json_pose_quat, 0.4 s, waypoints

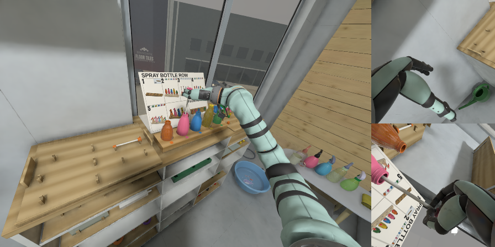R 643 -333 240, 98 -7 -21, 9 99 9, 0, tips 15 30 90, 16 45 92, 5 36 57. L 411 372 336, 0 0 -100, -100 0 0, 81, tips 13 10 103, 18 -89 104, 3 -90 105. Base. Head -31 19. Camera 226 -49 415, 68 -49 -55, -50 -85 15
{"right": {"position": [0.643, -0.333, 0.240], "rotation": [0.629, 0.062, 0.775, 0.005], "gripper": 0.000, "thumb": [0.015, 0.030, 0.090], "index": [0.016, 0.045, 0.092], "middle": [0.005, 0.036, 0.057]}, "left": {"position": [0.411, 0.372, 0.336], "rotation": [0.002, -0.706, 0.708, 0.000], "gripper": 0.081, "thumb": [0.013, 0.010, 0.103], "index": [0.018, -0.089, 0.104], "middle": [0.003, -0.090, 0.105]}, "base": [0.000, 0.000, 0.000], "head": [-0.548, 0.337]}

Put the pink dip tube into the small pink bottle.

{"right": {"position": [0.641, -0.333, 0.178], "thumb": [0.016, 0.032, 0.089], "index": [0.017, 0.042, 0.091]}}
